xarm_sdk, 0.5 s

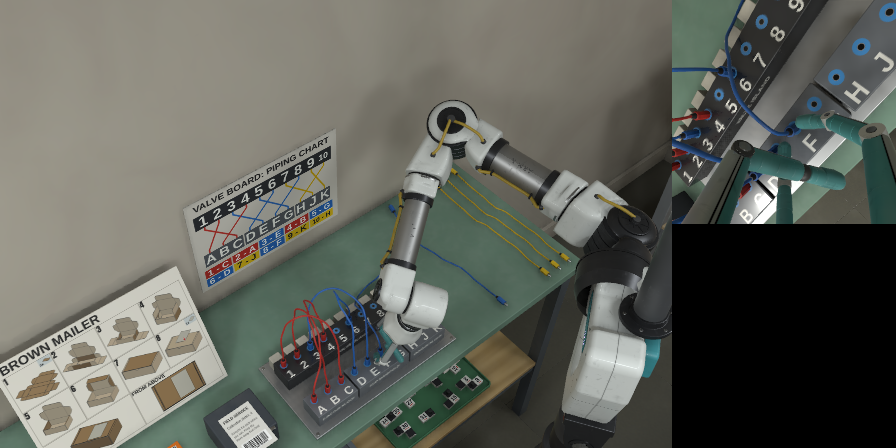R 450 -96 82, 35 -17 -92, -82 41 -39, 50, tips 0 54 154, 17 11 200, -17 10 200. Base. Camera 201 843 1565, 23 -63 -74, -94 -33 -2
arm.set_servo_cartesian([450.4, -95.7, 82.4, -157.0, 0.3, -116.7])
arm.set_gripper_position(242)
arm.move_thumb(0.0, 53.7, 153.9)
arm.move_index(17.3, 10.9, 199.8)
arm.move_middle(-16.7, 10.4, 199.8)
base.move(0.0, 0.0, 0.0)

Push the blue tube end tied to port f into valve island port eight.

arm.set_servo_cartesian([418.5, -84.4, 134.6, -157.1, 0.4, -115.1])
arm.set_gripper_position(240)
arm.move_thumb(0.0, 53.6, 154.0)
arm.move_index(17.3, 9.9, 199.8)
arm.move_middle(-16.7, 10.6, 199.8)
base.move(0.0, -0.2, 0.0)
